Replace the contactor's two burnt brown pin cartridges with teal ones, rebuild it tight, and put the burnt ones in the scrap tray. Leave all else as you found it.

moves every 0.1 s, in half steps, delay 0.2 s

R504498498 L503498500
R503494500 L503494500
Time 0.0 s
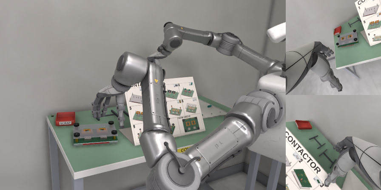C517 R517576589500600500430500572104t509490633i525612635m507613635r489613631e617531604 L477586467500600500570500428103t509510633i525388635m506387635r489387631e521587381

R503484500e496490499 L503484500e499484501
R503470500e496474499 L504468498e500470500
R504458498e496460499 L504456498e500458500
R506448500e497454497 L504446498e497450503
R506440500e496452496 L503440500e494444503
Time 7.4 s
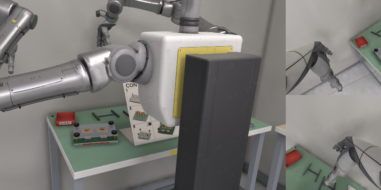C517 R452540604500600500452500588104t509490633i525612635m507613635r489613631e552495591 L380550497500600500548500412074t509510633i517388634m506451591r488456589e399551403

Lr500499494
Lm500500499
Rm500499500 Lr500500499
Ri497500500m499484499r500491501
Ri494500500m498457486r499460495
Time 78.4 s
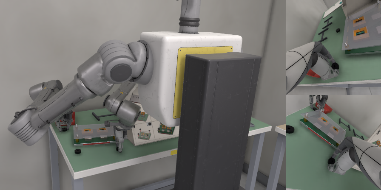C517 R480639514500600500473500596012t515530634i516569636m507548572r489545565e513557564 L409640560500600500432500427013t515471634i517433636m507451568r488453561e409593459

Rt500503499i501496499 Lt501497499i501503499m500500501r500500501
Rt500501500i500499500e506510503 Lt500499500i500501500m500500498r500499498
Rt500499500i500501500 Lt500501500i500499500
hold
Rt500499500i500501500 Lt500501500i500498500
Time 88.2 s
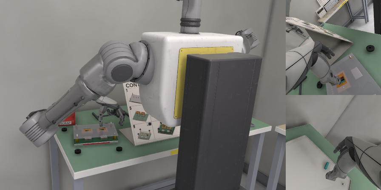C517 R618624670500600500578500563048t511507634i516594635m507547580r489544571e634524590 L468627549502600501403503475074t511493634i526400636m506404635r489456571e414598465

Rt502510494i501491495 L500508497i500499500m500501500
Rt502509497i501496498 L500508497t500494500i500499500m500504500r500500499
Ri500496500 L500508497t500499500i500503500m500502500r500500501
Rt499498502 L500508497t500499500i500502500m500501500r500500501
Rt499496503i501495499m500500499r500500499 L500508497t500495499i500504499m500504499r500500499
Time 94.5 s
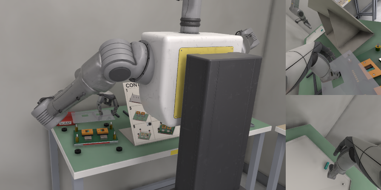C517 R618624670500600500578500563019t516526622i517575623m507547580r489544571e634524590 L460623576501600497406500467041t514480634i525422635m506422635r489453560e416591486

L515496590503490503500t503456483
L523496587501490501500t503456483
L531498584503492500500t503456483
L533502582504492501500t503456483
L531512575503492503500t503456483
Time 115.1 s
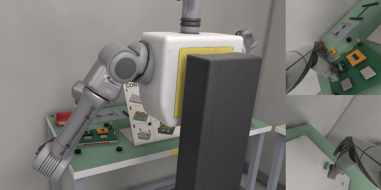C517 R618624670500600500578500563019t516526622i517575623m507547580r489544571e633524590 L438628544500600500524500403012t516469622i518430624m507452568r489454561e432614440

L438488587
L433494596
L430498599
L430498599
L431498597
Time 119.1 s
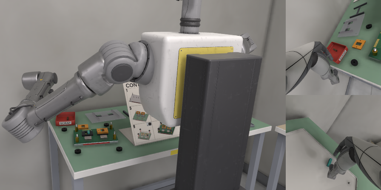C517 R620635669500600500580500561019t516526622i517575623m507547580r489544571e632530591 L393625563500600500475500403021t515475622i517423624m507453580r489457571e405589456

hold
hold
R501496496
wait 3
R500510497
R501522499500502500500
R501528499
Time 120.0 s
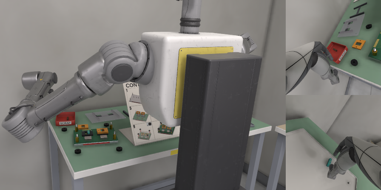C517 R620635669500600500580500561019t516526622i517575623m507547580r489544571e632530591 L393625563500600500475500403021t515475622i517423624m507453580r489457571e405589456

R500524497
R498514496
hold
R500496497
hold
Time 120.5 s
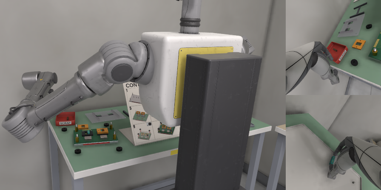C517 R620641669500600500580500560019t516526622i517575623m507547580r489544571e630534592 L393625563500600500475500403021t515475622i517423624m507453580r489457571e405589456

Rt500502500i500499500
Rt501505500i501495500
hold
R500498497t501505500i501495500
Rt500501500i500499500
Rt500504499i500496498m500500498r500500498
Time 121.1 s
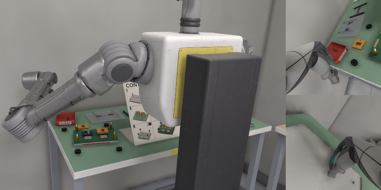C517 R621641669500600500580500560015t516529622i518572624m507547580r489544571e630534592 L393625563500600500475500403021t515475622i517423624m507453580r489457571e405589456

Rm500500496r500500497
R500496497t501506498i501494498r500500497
Ri501495499m500500497r500500497
R500494497t500505499m500500497r500500497
R500492497t500505499m500500497r500500497
R500486500t500505499m500500497r500500497
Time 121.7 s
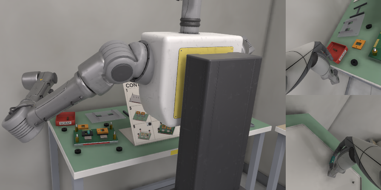C517 R621641669500600500580500560013t516530622i518571623m507547576r489544568e630534592 L393625563500600500475500403021t515475622i517423624m507453580r489457571e405589456

R499482499t500505499m500500497r500501497
R500476497
R501474496t500505499m500501498r500501498
R500480497
R500490497
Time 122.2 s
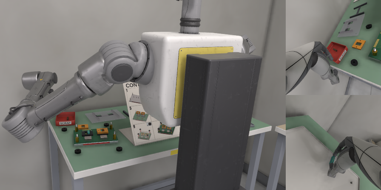C517 R620637669500600500580500560013t516529622i518571624m507547571r489545563e631532591 L393625563500600500475500403021t515475622i517423624m507453580r489457571e405589456

hold
hold
R497480497
R494460495
R483434489500496500500
R470420480499494499500
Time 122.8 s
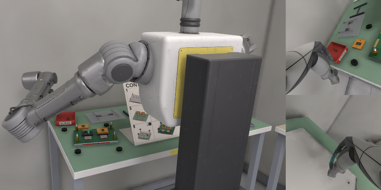C517 R620634669500600500580500560014t516529622i518571624m507548570r489545562e632530591 L393625563500600500475500403021t515475622i517423624m507453580r489457571e405589456

R445416471500488500500
R425422460500484500500
R412428454499482499500
R405432450497482500500e490458499
R401436448497480500500
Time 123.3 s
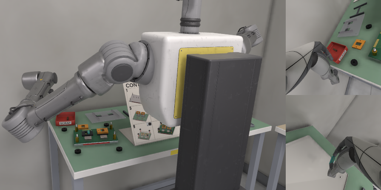C517 R612618664500600501576500565014t516530622i518571624m507548570r489545562e637518587 L393625563500600500475500403021t515475622i517423624m507453580r489457571e405589456

R399438447497480500500
R398444446497480500500
R396450444499480501500
R395460443500480500500
R392466440499480499500
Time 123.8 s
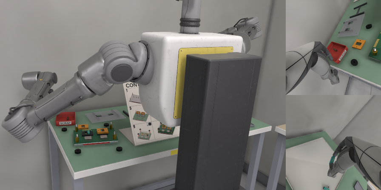C517 R585600651500600500563500578014t516530622i518571624m507548570r489545562e634510587 L393625563500600500475500403021t515475622i517423624m507453580r489457571e405589456

R389476440497480500500
R389482440499480501500e428492531
R390490439499482501500
R389494437500480500500
R390498439500480500500
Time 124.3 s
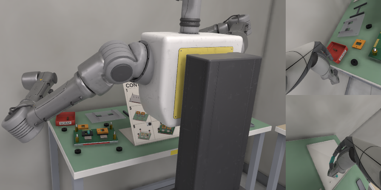C517 R560593638500600500550500587014t516530622i518571624m507548570r489545562e623507593 L393625563500600500475500403021t515475622i517423624m507453580r489457571e405589456

R390500442500482500500
R389500440499482501500
R390498439499480501500
R392498440499480501500
R392498440500480500500
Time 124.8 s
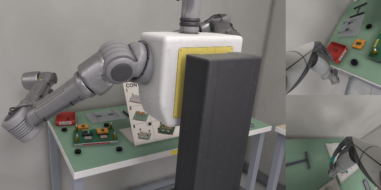C517 R529592621500600501533499594014t516530622i518571624m507548570r489545562e600507600 L393625563500600500475500403021t515475622i517423624m507453580r489457571e405589456

R393498442500482500500e394504500
R392498440500482500500
R392498440499480501500
R393498439499480501500
R395500440500480503500
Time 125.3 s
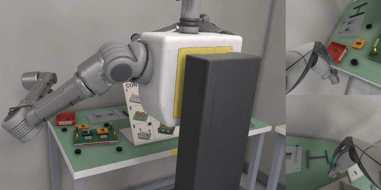C517 R503592608501600500518500598014t516530622i518571624m507548570r489545562e573509600 L393625563500600500475500403021t515475622i517423624m507453580r489457571e405589456

R396500439500482503500
R399506433501482501500
R401512427501482501500
R409522421500482503500
R418530415500484503500
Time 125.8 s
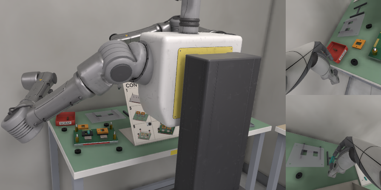C517 R474592592501600500501500600014t516530622i518571624m507548570r489545562e547512594 L392625563500600500475500403021t515475622i517423624m507453580r489457571e405589456

R432540409500486503500
R439548405500486503500
R447554401500488503500
R453558401499490501500
R460562405499490501500
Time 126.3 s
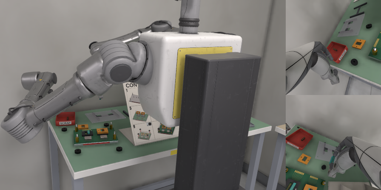C517 R451602568501600500486500599014t516530622i518571624m507548570r489545562e525519582 L392625563500600500475500403021t515475622i517423624m507453580r489457571e405589456

R466566416500490503500
R474574437e463564455
R483578460500496503500e483586471
R494566480e501592484
R501546493e508570494
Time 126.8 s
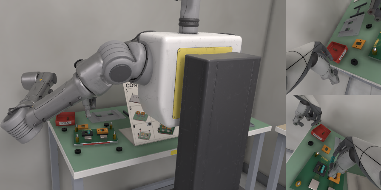C517 R440619546500600500478500598014t516530622i518571624m507548570r489545562e510532567 L392625563500600500475500403021t515475622i517423624m507453580r489457571e405589456

R506526500e506540497
Re503518500
hold
hold
hold
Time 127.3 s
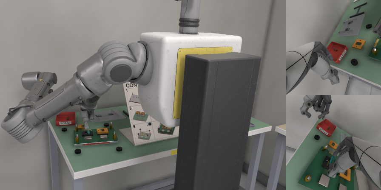C517 R438630543500600500477500597014t516530622i518571624m507548570r489545562e510546565 L393625563500600500475500403021t515475622i517423624m507453580r489457571e405589456

hold
R504498501
R506498503
hold
hold
hold
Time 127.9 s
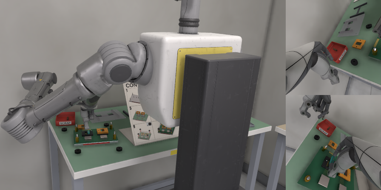C517 R439630544499600500477500597014t516530622i518571624m507548570r489545562e511546565 L392625563500600500475500403021t515475622i517423624m507453580r489457571e405589456

R504506498e501518496
R506514497500502500500e503528494
R506518497e505534494
R504516498e503528494
R503510497e500516494
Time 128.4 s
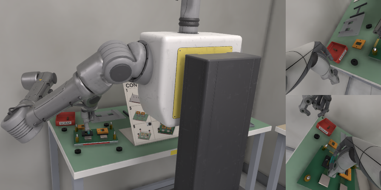C517 R439632543500600500478500597014t516530622i518571624m507548570r489545562e511549565 L392625563500600500475500403021t515475622i517423624m507453580r489457571e405589456

Re497508494
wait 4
R503498500
R503500500
R503502500
R503502500
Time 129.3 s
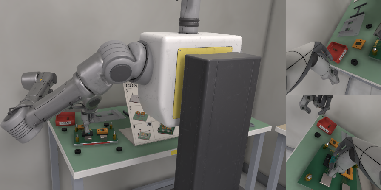C517 R439634543500600500478500597014t516530622i518571624m507548570r489545562e512552565 L392625563500600500475500403021t515475622i517423624m507453580r489457571e405589456

R503502500
R501504499
R503504497
R504502498
R504502501
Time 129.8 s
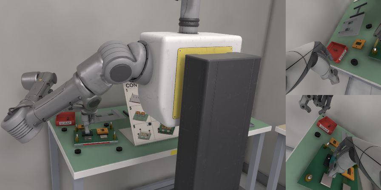C517 R439635543500600500478500597014t516530622i518571624m507548570r489545562e512553565 L392625563500600500475500403021t515475622i517423624m507453580r489457571e405589456

R503504500
hold
hold
hold
Rt500503499i500497499
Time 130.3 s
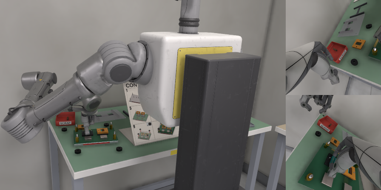C517 R439636543500600500478500597014t516530622i518571624m507548570r489545562e512554564 L392625563500600500475500403021t515475622i517423624m507453580r489457571e405589456

Rt500499500i500499500
Ri500501500
R503498500t500499500
Ri500501500
Rt500499500i500501500
R503494500t500499500i500502500
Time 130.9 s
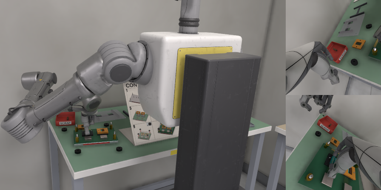C517 R439636543500600500478500597016t516528622i518572624m507548570r489545562e512554564 L392625563500600500475500403021t515475622i517423624m507453580r489457571e405589456

R503484500m500500502r500500501
R503474500m500499505r500499505
R504470498m500500506r500499506
R503476497m500500506r500499506
R501486499m500500505r500499504
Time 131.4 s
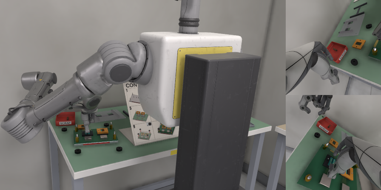C517 R439633544500600500478500598018t516527622i518574624m507547574r489544565e512552565 L392625563500600500475500403021t515475622i517423624m507453580r489457571e405589456

Rr500500503
Rr500500502
hold
R504490498t500498500i499502500 Lt500503500i500497500
R504474498 Lt499506500i499495500
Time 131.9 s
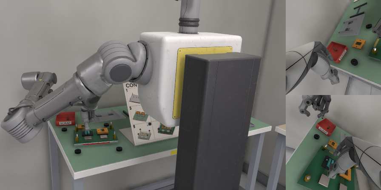C517 R439631543500600500478500597018t516527622i518574624m507547580r489544571e512550566 L392625563500600500475500403021t515475622i517423624m507453580r489457571e405589456

R507450507500502500500e505478513 Lt499505500
R512428519500504500500e511464524
R523418540500508500500e521456536
R533420561500514500500e531452546
R543426581501518499500e543456551
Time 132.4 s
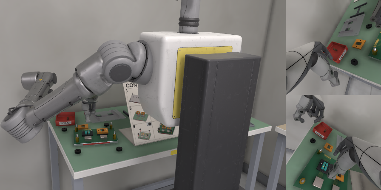C517 R440622545499600500479500598021t516525622i517576624m507547580r489543571e513545569 L392625563500600500475500403028t515480622i516418624m507453580r489457571e405589456

R547430590500520497500e549460551
R551434592499522499500e553460549
R557440591500524500500e558464549
R563444588501526499500e555456543
R572450587501530499500e554444536
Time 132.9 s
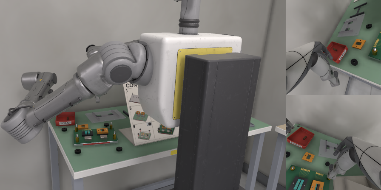C517 R451602567499600500496500600021t516525622i517576624m507547580r489543571e525533582 L393625563500600500475500403028t515480622i516418624m507453580r489457571e405589456

R581460581500534500500e553432531
R589470575499536499500e555436526
R596478567499540499500e559450525
R604488561500542497500e565462525
R611494560501544499500e564468522 L510498501500498500500
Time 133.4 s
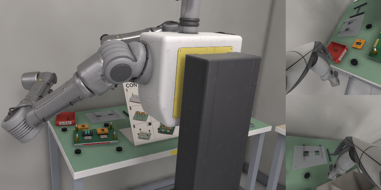C517 R471592588499600500525500597021t516525622i517576624m507547580r489543571e541518592 L392625563500600500475500403028t515480622i516418624m507453580r489457571e405589456

R617496559500546497500e574476523 L521498503501494501500
R621498561499548499500e576472519 L543500507501486501500
R622498559499550499500e578476516 L563502512500476500500
R622496559500550497500 L583504517500470500500
R624498561500550497500 L596506521500464500500
